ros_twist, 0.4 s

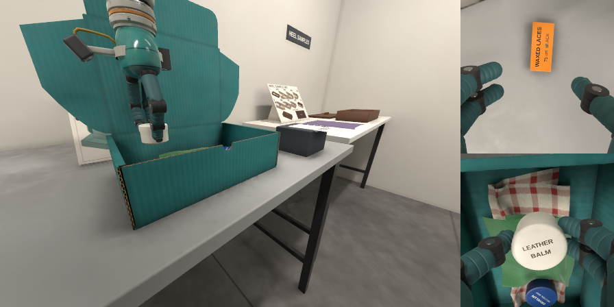R 468 142 101, 1 0 -100, 77 64 0, 39, tips 0 -28 145, 12 27 146, -12 29 147. L 452 704 155, 32 10 -94, 29 -96 0, 64, tips 0 41 146, 12 -40 147, -12 -40 147. Base. Head 0 19. Camera 189 0 151, 95 0 -33, 0 -100 0

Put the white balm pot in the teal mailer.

right_twist: {linear: {x: 0.001, y: -0.002, z: -0.127}, angular: {x: 0.00, y: 0.00, z: 0.00}}
right_gripper: {position: 0.024}
right_thumb: {thumb_x: 0.000, thumb_y: 0.000, thumb_z: 0.000}
right_index: {index_x: 0.000, index_y: 0.000, index_z: 0.000}
right_middle: {middle_x: 0.000, middle_y: 0.000, middle_z: 0.000}
left_twist: {linear: {x: 0.000, y: 0.000, z: 0.000}, angular: {x: 0.00, y: 0.00, z: 0.00}}
left_gripper: {position: 0.064}
left_thumb: {thumb_x: 0.000, thumb_y: 0.000, thumb_z: 0.000}
left_index: {index_x: 0.000, index_y: 0.000, index_z: 0.000}
left_middle: {middle_x: 0.000, middle_y: 0.000, middle_z: 0.000}
cmd_vel: {linear: {x: 0.000, y: 0.000}, angular: {z: 0.000}}
head: {pan: 0.00, tilt: 0.00}
